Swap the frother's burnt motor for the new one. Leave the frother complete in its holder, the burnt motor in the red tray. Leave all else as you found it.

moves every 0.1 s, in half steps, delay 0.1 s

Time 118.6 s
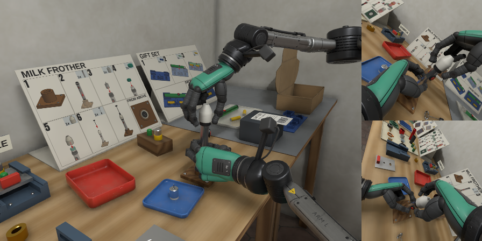C519 R511555410493600501405493469037t515521624i524572625m506573625r490540566l479539560e614518454 L511573410492517598600507507016t516465623i524434626m507434626r490457556l478458551e567571285

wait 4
R505498498
hold
hold
Lt500466483m497525487
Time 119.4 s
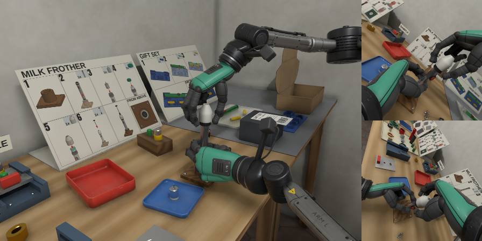C519 R511555410493600501405493469037t515521624i524572625m506573625r490540566l479539560e614518454 L511573410492518598600507507015t516465623i524435626m507435626r490457556l478458551e567571285

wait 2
R504496500t500505500i500496500m500496500
hold
Rt500505500m500496500
Rt500504500i500496500m500496500
Rt499500500m500496500
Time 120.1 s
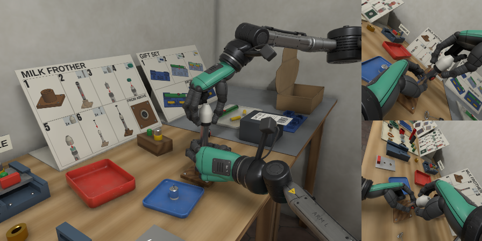C519 R512554410493600501405493469029t515525625i524569625m506569625r490540566l479539560e614518454 L511573410492517598600507507015t516465623i524435626m506435626r490457556l478458551e567571285

Rt500499500i500496501m500499501
Rt500502499i500501500
Rt501517495i499495498m500494497r500500498l500500499
Rt503531489i498488496m500486494r500500497l501500497
Rt503534487i498485495m499484493
Ri498485495r500500497
